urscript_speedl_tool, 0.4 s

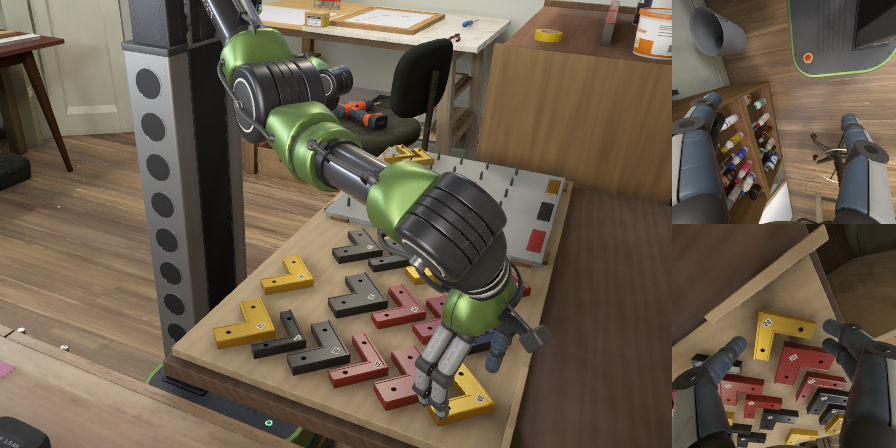R 164 470 502, -1 100 1, -78 0 -62, 84, tips 0 -51 145, 12 50 147, -12 51 147. L -5 602 1379, 19 96 -19, -76 27 59, 126, tips 0 75 145, 12 -74 147, -12 -74 147. Base. Camera 1420, 2 48 88, 100 -3 0

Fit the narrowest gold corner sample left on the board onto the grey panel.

speedl(in_tool([0.002, -0.001, 0.010, 0.00, 0.00, 0.00]), a=5) # right
rq_move(83) # right
set_thumb([0.000, 0.000, 0.000]) # right
set_index([0.000, 0.000, 0.000]) # right
set_middle([0.000, 0.000, 0.000]) # right
speedl(in_tool([0.000, 0.000, 0.000, 0.00, 0.00, 0.00]), a=5) # left
rq_move(0) # left
set_thumb([0.000, 0.000, 0.000]) # left
set_index([0.000, 0.000, 0.000]) # left
set_middle([0.000, 0.000, 0.000]) # left
set_base([0.000, 0.000, 0.000])
